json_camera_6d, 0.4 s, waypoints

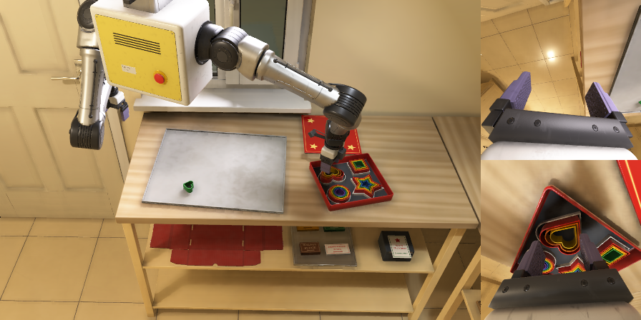R 346 15 1796, 0 72 69, 57 -57 59, 61. L -514 -191 1899, 0 72 69, 92 28 -29, 94. Base. Camera 1319, 0 -72 -69
{"right": {"position": [0.346, 0.015, 1.796], "rotation": [-0.819, -0.399, 0.413, 0.574, -0.566, 0.592], "gripper": 0.061}, "left": {"position": [-0.514, -0.191, 1.899], "rotation": [0.399, -0.632, 0.665, 0.917, 0.275, -0.288], "gripper": 0.094}, "base": [0.000, 0.000, 0.000]}

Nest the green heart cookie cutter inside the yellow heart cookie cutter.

{"right": {"position": [0.224, 0.017, 1.777], "rotation": [-0.781, -0.436, 0.448, 0.625, -0.537, 0.566], "gripper": 0.058}, "left": {"position": [-0.515, -0.192, 1.899], "rotation": [0.399, -0.632, 0.665, 0.917, 0.276, -0.288], "gripper": 0.094}, "base": [0.000, 0.000, 0.000]}
